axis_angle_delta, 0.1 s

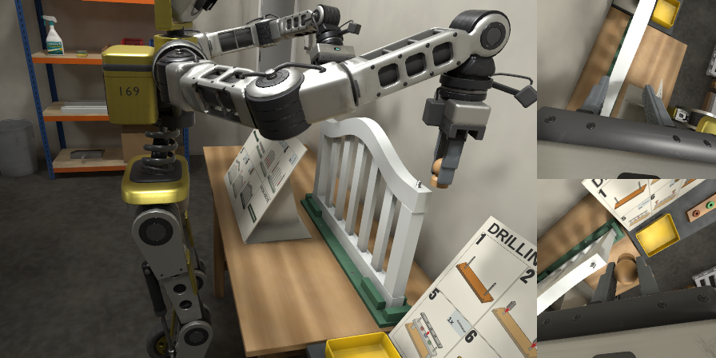R 450 -525 356, 0 -1 -100, -34 -94 0, 29. L 445 -87 390, 7 -57 -82, -98 -18 5, 50. Base. Camera 43 -1019 588, 22 88 -41, 98 -21 5

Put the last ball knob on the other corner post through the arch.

right position: 0.2 0.8 -0.1; rotation: 0.00 0.00 1.00 1.5; gripper: 0.0
left position: -0.7 5.0 0.8; rotation: 0.32 0.35 0.88 5.7
base: 0.0 0.0 0.0
